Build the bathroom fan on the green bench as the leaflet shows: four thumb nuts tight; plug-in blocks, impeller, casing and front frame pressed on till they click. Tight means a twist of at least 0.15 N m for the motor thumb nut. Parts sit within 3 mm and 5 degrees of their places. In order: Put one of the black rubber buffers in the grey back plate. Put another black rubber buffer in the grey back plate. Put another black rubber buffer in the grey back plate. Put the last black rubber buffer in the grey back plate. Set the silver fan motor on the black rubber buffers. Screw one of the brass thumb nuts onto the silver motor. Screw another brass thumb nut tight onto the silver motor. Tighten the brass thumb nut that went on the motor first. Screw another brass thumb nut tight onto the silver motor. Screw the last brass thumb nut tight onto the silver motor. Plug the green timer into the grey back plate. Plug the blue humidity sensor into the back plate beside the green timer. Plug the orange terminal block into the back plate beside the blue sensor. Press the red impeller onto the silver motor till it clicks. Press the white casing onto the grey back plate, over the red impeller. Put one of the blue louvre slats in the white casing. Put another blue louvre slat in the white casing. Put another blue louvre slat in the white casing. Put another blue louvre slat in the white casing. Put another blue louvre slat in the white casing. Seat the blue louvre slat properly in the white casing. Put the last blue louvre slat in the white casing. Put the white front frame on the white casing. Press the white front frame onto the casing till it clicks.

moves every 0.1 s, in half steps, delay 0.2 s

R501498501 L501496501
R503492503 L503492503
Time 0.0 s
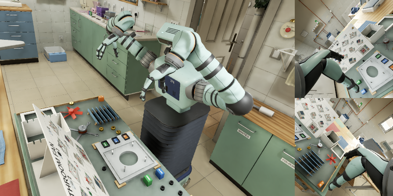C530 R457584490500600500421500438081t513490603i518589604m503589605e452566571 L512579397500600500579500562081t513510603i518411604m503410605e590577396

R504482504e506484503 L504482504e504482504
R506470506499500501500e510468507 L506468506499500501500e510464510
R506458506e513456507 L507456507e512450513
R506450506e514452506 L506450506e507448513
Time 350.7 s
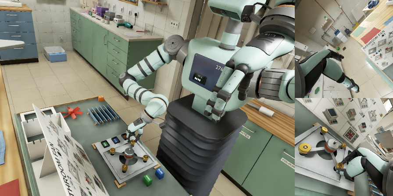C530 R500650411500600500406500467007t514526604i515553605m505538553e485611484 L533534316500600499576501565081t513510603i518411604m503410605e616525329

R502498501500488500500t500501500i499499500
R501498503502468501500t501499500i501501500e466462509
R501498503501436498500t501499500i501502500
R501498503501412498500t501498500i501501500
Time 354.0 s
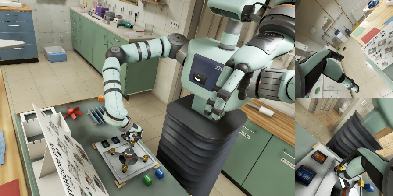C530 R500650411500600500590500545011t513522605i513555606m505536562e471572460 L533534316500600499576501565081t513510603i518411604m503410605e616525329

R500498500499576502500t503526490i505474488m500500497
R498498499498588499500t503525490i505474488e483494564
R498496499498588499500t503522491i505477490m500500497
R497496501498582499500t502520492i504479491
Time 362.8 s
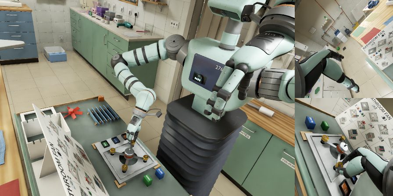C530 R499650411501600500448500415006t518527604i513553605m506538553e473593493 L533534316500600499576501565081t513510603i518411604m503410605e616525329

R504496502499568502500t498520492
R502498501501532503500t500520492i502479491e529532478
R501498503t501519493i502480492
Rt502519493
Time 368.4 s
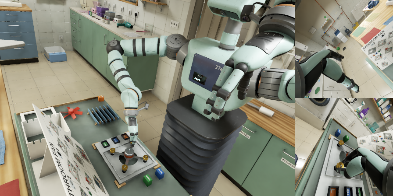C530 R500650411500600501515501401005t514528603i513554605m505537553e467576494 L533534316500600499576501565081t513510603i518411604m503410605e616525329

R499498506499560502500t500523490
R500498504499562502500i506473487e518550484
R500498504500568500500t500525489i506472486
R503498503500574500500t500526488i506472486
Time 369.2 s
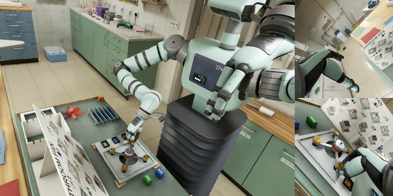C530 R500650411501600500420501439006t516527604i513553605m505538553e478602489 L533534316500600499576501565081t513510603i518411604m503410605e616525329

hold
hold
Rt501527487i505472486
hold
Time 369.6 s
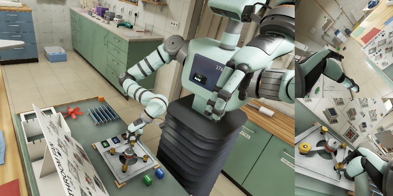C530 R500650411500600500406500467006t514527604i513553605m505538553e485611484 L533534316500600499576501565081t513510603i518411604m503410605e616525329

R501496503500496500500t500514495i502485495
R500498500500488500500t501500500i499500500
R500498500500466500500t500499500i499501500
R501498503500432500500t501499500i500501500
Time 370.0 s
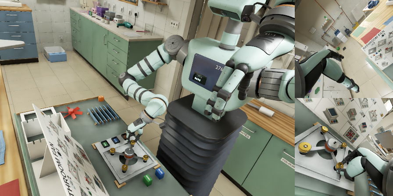C530 R500650411500600500406500466007t513526604i514553605m505538553e484611484 L533534316500600499576501565081t513510603i518411604m503410605e616525329

R501498503500410500500t500499500i500501500e439408543
R501496503501402498500t500498500i500502500
R501496503501400498500t500498500
R502496501499400497500i501501499
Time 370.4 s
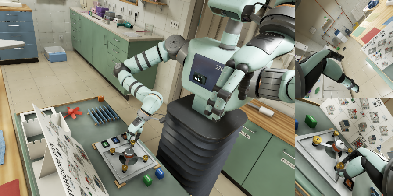C530 R500650411499600501430500429011t514524604i512556605m505538553e475598490 L533534316500600499576501565081t513510603i518411604m503410605e616525329

R504496502500400496500e470406500
R504496502500400496500
R499494502499416497500i500499500
R498494499499442497500
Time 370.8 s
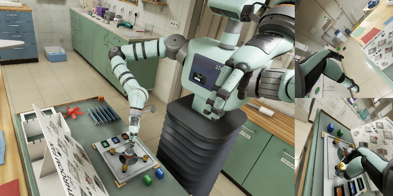C530 R501650411499600501498501400014t514522604i513559605m505538553e468579494 L533534316500600499576501565081t513510603i518411604m503410605e616525329

R500496500499460497500
R504496502501466498500
R499496502502468501500e504458451
R497496501501466503500e499518506
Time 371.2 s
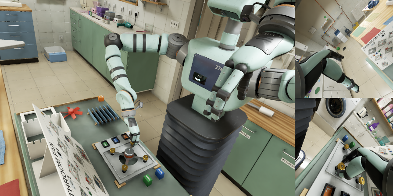C530 R500650411499600500542500409013t514522604i513558605m505538553e465562484 L533534316500600499576501565081t513510603i518411604m503410605e616525329

R504498502502444501500
R503498503501416498500
R503496503500404496500i500499500
R504496502499402497500e512534448
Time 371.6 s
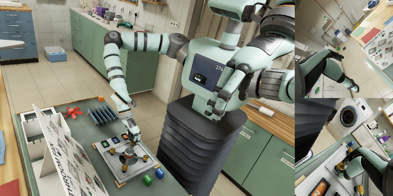C530 R500650411498600501570502429014t514522604i513558605m505538553e465562481 L533534316500600499576501565081t513510603i518411604m503410605e616525329

R504496500500402500500
R503496499502404501500
R502498501502414501500t499498500m500499504
R501498503501428503500m500498506e518500438
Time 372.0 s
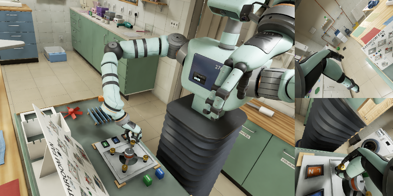C530 R500650411500600499600500494013t514522604i513558605m505538553e467571473 L532534316500600499576501565081t513510603i518411604m503410605e616525329

R501498503501456503500i500501500m500499506
R499498502501484503500m500500505
Rm500500502
Rm500500502
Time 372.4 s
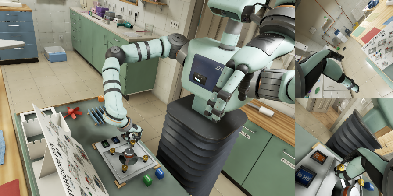C530 R501650411500600500589500545014t513520604i513558605m505536558e471572461 L533534316500600499576501565081t513510603i518411604m503410605e616525329

R501496503500500500500m500500502
Rt500504501i500497501
R502498501500504500500
R502498501500512500500t499504500i500496500
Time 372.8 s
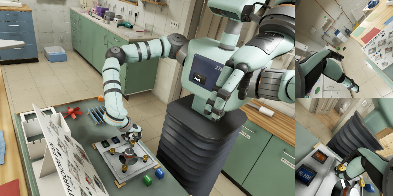C530 R500650411500600500589500546015t513520604i513559605m505536561e471572460 L533534316500600499576501565081t513510603i518411604m503410605e616525329

R502498501500520500500t499503499i500496499
R500498500500544500500t501515495i502484495m500500499
R500498500500572500500t503529487i505472487m500500497
R499496502499586502500t506540477i508462476e482490562
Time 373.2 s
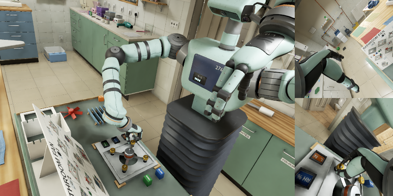C530 R500650410500600500594500534009t513524604i513554605m505536562e470572462 L533534316500600499576501565081t513510603i518411604m503410605e616525329

R497496501497588501500m500500497
R497496501498584499500i508463476m500500497
R497496501498576499500t505536480i507465478e491478546
R497496501498568499500t504532483i506468482m500500497
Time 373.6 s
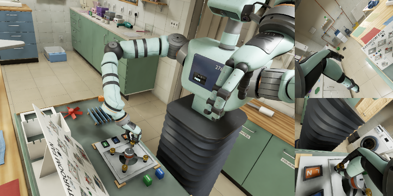C530 R500650410499600501596501472005t513527604i513553605m506536558e467571474 L533534316500600499576501565081t513510603i518411604m503410605e616525329

R497496501498564499500t503527487i505472486
R497498503499552502500t503523490i504476489m500500498
R497498503499540502500t502520492i503479491m500500498e500446476
R497498503500536500500t502518493i503481492m500501498e502448470
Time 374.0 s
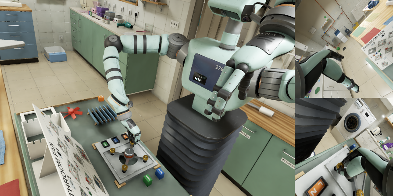C530 R500650410500600500574500432005t513527604i514553605m506536555e465565482 L533534316500600499576501565081t513510603i518411604m503410605e616525329

R500498504501538498500t501517494e499494506
R502498505500546500500t501520492i503476490m500501499
R498498504499554502500t502525489i505473488
R496496505499558502500t504528487i504472486
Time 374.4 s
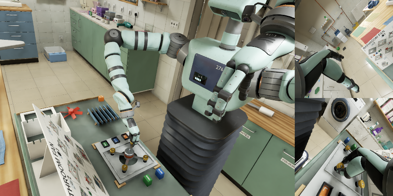C530 R500650411501600501551500414006t514527604i513554605m506537553e465558480 L533534315500600499576501565081t513510603i518411604m503410605e616525329

R498498505499558502500t505530486i504470484
R498498505498560504500t504528487i505470485
R498496505498560504500t504527487
R498498505499558502500t504526488i504472486
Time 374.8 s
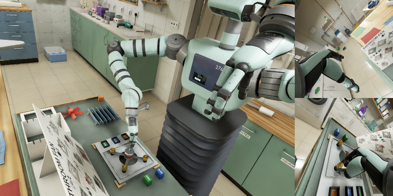C530 R500650411501600501511501401006t513528604i514554605m506538553e467575493 L533534316500600499576501565081t513510603i518411604m503410605e616525329

R498498505499560502500t503524489i504474488e515546491
R499498506499562502500t502523490i504475489
R499498506499566502500t501521491i504476490
R500498504501574503500i504477490
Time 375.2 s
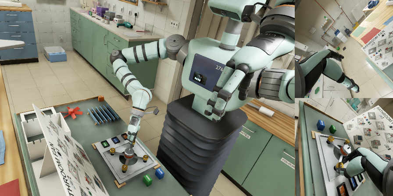C530 R500650411500600500461500408006t515527604i513554605m506538553e470587495 L533534316500600499576501565081t513510603i518411604m503410605e616525329

R503498503501580503500t499520492i504478491e539572456
R503498503502584501500t498520492
R501496503500572500500
R502496501499540502500t500523491i502475489
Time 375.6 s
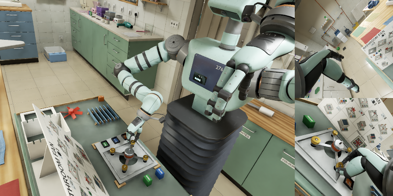C530 R500650411500600500417500444006t516527604i514553605m506538553e477601489 L533534316500600499576501565081t513510603i518411604m503410605e616525329

Rt503526488i502473486
Ri502474487
Rt505525489i504476488
R500498504502496501500t502516495i502485495
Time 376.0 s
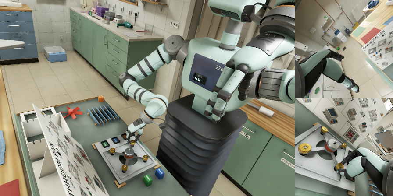C530 R500650411500600500406500467006t512526604i513553605m506538553e485611484 L533534315500600499576501565081t513510603i518411604m503410605e616525329

R501498503502490501500t499503499i501497499
R501498503500472500500t498499500i501501500
R501498503500438500500t499499500i501501500e446430529
R501498503500412500500t499498500i501501500
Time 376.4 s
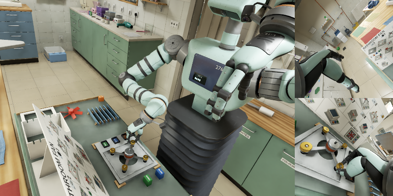C530 R500650411500600500408500462008t513525604i513554605m506538553e484611484 L533534316500600499576501565081t513510603i518411604m503410605e616525329

R501498503501402498500t499498500i500501500
R501496503499400497500t499497500i500502500
R501496503499398497500i500502500e463408530
R503496503501398498500
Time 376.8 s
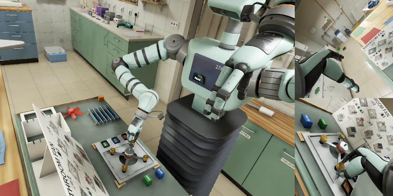C530 R500651411499600501448500414012t512523604i513557605m506538553e474595491 L533534316500600499576501565081t513510603i518411604m503410605e616525329

R504496502502398496500
R502494501500410496500i500499500e476394450
R498492499497438497500
R498494499499458497500t501499500i500499500m500499504
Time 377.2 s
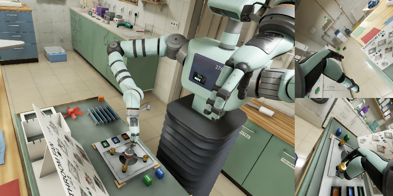C530 R501651411499600502521502402015t512521604i514559605m506538553e467575493 L533534316500600499576501565081t513510603i518411604m503410605e616525329

R504496502499464497500m500498506
R497496501499468502500m500499507e506440437
R496496500501470503500i499500500m500500505e502496486
R502496501502456501500i499500500
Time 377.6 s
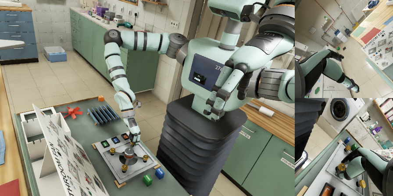C530 R500650411500600500552500414014t512520604i513558605m506536557e465558480 L533534316500600499576501565081t513510603i518411604m503410605e616525329

R505496504501428498500
R503496503499408497500m500500501
R502496501499402497500
R503496499501402498500e514524434
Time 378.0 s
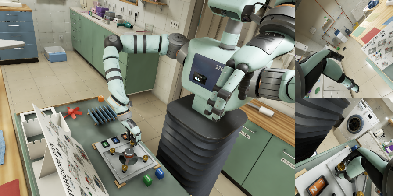C530 R500650411499600501583501444015t513520604i513559605m506536561e465564481 L533534316500600499576501565081t513510603i518411604m503410605e617525329

R504498500502402501500m500500501
R504498502502408501500
R502496501502422501500
R501498503501444503500
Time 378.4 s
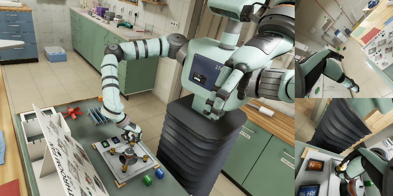C530 R500650411500600500599500514015t513520604i513559605m506536562e468572470 L533534316500600499576501565081t513510603i518411604m503410605e616525329

R498498504501472503500
R498498504
Re501494494
hold
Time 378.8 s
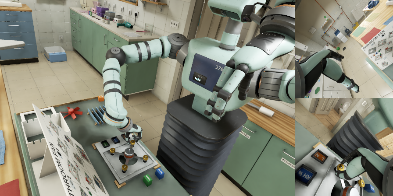C530 R500650411500600500589500546015t513520604i513559605m506536562e471573461 L533534316500600499576501565081t513510603i518411604m503410605e616525329

hold
R502496501500502500500t500505500i500494500
R503496499500506500500
R502498501500512500500i500495500
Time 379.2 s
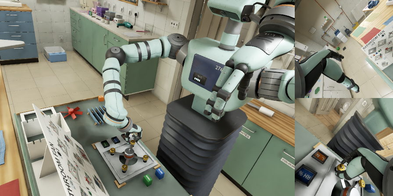C530 R500650411500600500589500546015t513520604i513558605m506536562e471572460 L533534316500600499576501565081t513510603i518411604m503410605e616525329

R501498503499524502500t500503499i501496499
R500498500499550502500t502518494i504481493m500501498
R500498500498574499500t504532485i506469483m500500497
R497496501498584499500t505535482i506466479e483494564
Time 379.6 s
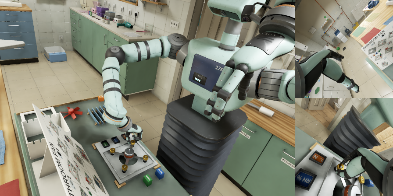C530 R500650411499600501593500537009t512523604i513554606m506536562e470572462 L533534316500600499576501565081t513510603i518411604m503410605e616525329

R497496501498586499500i505466479m500500497
R497496501498582499500t507535482e488482552
R497496501500574500500t507532484i506468482m500500497
R496496500500566500500t506527488i504473486
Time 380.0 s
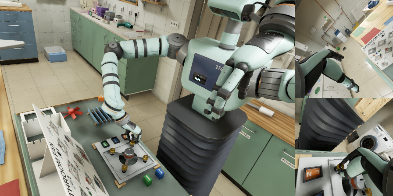C530 R500650410500600500598501478005t511526604i514552605m506536559e467571475 L533533316500600499576501565081t513510603i518411604m503410605e616525329

R497496503497562501500t505521491i503478490m500500497
R497498503497556501500t503517494i502482493e497450497
R497498503499552502500t502513496i500485495m500500498
R498498505500544500500t503514496i501483494m500501498
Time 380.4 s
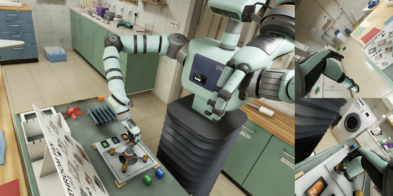C530 R500650410499600500570501429006t513526604i516553605m506537555e465565481 L533534316500600499576501565081t513510603i518411604m503410605e616525329

R502496505501532498500t500514496i503483494
R500498504500528500500t499513496
R498498505499530502500
R498498505499538502500
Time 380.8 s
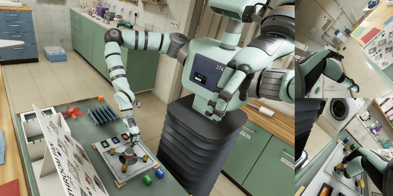C530 R500650410500600501546501411007t514525604i513553605m506537553e465557479 L533534315500600500576501565081t513510603i518411604m503410605e616525329

R498498505499548502500t501516494i503482493
R498498505499556502500t501517494i503480492
R498498505497558501500t501517493i504478491
R498498505497558501500t501518493i504477490
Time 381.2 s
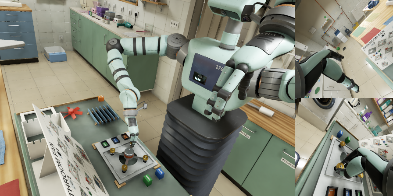C530 R500650411500600501517501401006t514527604i513554605m506538553e466571491 L533534316500600499576501565081t513510603i518411604m503410605e617525329

R499498506499558502500t501519493
R502498505499558502500t501520492i503475489
R505498504499558502500t502525489i501470485e516550483
R505496504499542502500t504528487i502468483
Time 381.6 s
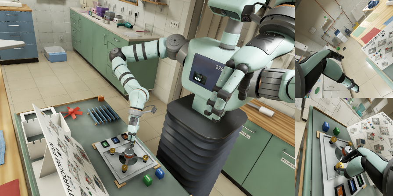C530 R499650411500600500473500404006t514527604i518553606m506538553e469584496 L533534316500600499576501565081t513510603i518411604m503410605e616525329

R502496505499518502500t504527488i505470485
Rt504524489i505472486
R500498504502500501500t503521491i504476489
Rt501517494i504479492
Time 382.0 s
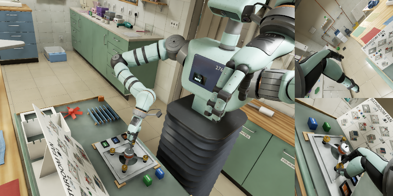C530 R500650411500600499451499413006t513527604i513553605m506538553e472591494 L533534315500600500576501565081t513510603i518411604m503410605e616525329

Rt500515495i503481493
Rt500513496i501483494
R503498503500494500500t500506498i499492497
R505498504500486500500t501500500i501500500
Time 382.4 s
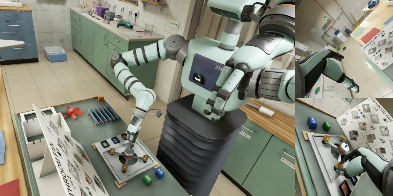C530 R500650411500600500451500413007t515526604i514554606m506538553e472591494 L533534316500600499576501565081t513510603i518411604m503410605e616525329

R505498504502460501500t500499500i501501500
R503498503502428501500t500498500i501501500
R503498503501410498500t500497500i501500500
R504498502501406498500t500496500i501501500e473404473
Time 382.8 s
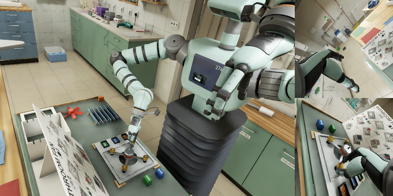C530 R500650411499600501471500404009t515525604i513557606m506538553e471588495 L533534316500600499576501565081t513510603i518411604m503410605e616525329

R500496500499426497500i501501499
R498494499499456497500
R500496500500470500500t500498500i499500500m500499503
R501498503500474500500t499498500m500499506
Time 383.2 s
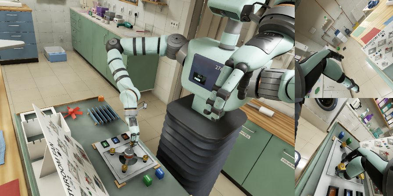C530 R501650411500600500526500403013t515522604i515558606m506538553e466571491 L533534316500600499576501565081t513510603i518411604m503410605e616525329

R501498503501474498500m500499506
R504496502501474498500t498499501i499500500m499500505
R501496503502474501500m499500504e507442440
R498498499501470503500
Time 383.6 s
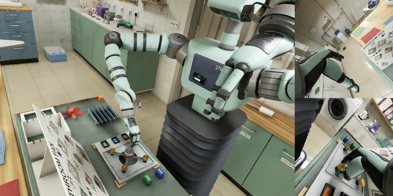C530 R500650411500600500546500411015t514520604i514559606m506536558e465561483 L533534316500600499576501565081t513510603i518411604m503410605e616525329

R503498499501456503500
R505496504501442498500
R502496505499442497500
R503496503499448497500
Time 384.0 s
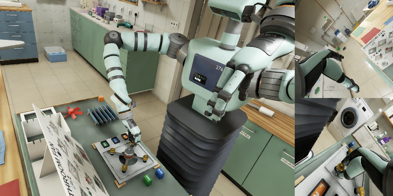C530 R500650411499600501571501429016t513519605i513559606m505536562e465559479 L533534315500600499576501565081t513510603i518411604m503410605e616525329

R502498501500458500500
R503498499500472500500e503508477
R502496501500484500500
hold
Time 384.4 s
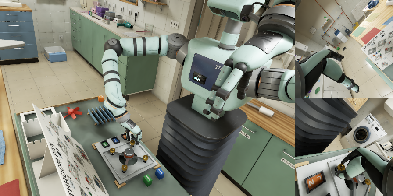C530 R500650411500600500591500459016t513519605i513559606m505536562e466569480 L533534316500600499576501565081t513510603i518411604m503410605e616525329

R501498503
hold
hold
Rt500506500i500494500
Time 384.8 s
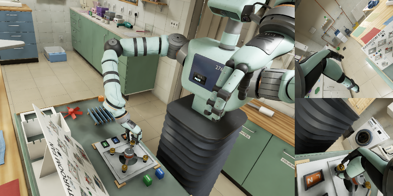C530 R500650411500600500593500463016t513519605i513559606m505536562e466569478 L533534316500600499576501565081t513510603i518411604m503410605e616525329

R500498500t500507500
R500498500500502500500i500493500
R502498501500504500500t500506499i500498499
R501498503499508502500t501513496i502486495
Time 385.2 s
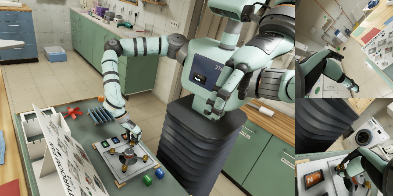C530 R500650411500600500593500463010t513524605i513556606m505536562e466569478 L533534316500600499576501565081t513510603i518411604m503410605e616525329

R499498502499512502500t503529487i505471486m500500498
R500496500500520500500t506540476i509460475
R500496500500532500500t506540476i509460474m500500497
R499496502500540500500m500500497
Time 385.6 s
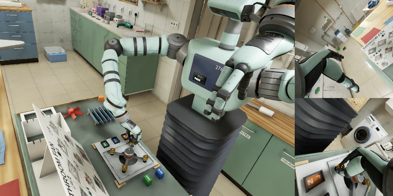C530 R500650411500600500590500456005t513527604i513554605m505536561e466568479 L533534316500600499576501565081t513510603i518411604m503410605e616525329

R499496502500544500500
R499496502500544500500m500500497e498462495
R499498502499544502500
R499496502499536502500e504446467
